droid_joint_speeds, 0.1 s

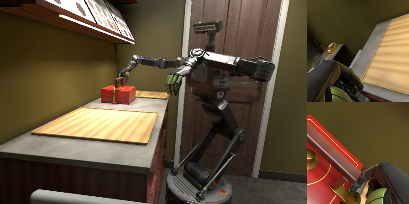R joints 60 86 -55 103 64 -68 45, 465 -507 991, 0 0 -100, 90 -43 0, 5, tips 4 33 124, 25 62 125, 7 45 69, -10 41 63, -21 41 56. L joints 87 67 -76 123 50 -82 69, 503 293 1048, 20 5 -98, -95 -23 -21, 24, tips 15 -27 124, 21 -66 125, 4 -67 126, -12 -66 122, -27 -69 109. Torso joints 408. Base. Camera 1006 1049 1196, -46 -86 -22, -89 46 4

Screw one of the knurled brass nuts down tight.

[0.00, 0.00, 0.00, 0.00, 0.00, 0.00, 0.00, 1.00, 0.013, 0.000, -0.010, -0.022, 0.000, 0.002, 0.000, 0.000, 0.000, 0.000, 0.000, 0.000, 0.000, 0.000, 0.000, 0.00, 0.00, 0.00, 0.00, 0.00, 0.00, 0.00, 0.74, 0.000, 0.000, 0.000, 0.000, 0.000, 0.000, 0.000, 0.000, 0.000, 0.000, 0.000, 0.000, 0.000, 0.000, 0.000, 0.000, 0.000, 0.000, 0.00]
